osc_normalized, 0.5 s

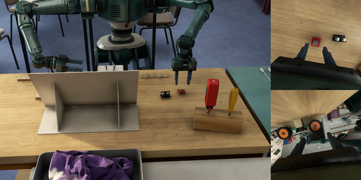R 316 -291 85, 9 97 -21, -100 9 0, 74. L 557 176 63, 0 0 -100, -20 -98 0, 48. Base. Camera 1770 -355 844, -82 20 -54, 24 97 0

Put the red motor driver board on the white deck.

[0.000, 0.000, 0.000, 0.000, 0.000, 0.000, -0.35, 0.000, 0.006, -0.062, -0.002, 0.002, 0.019, 0.12, 0.000, 0.000, 0.000]
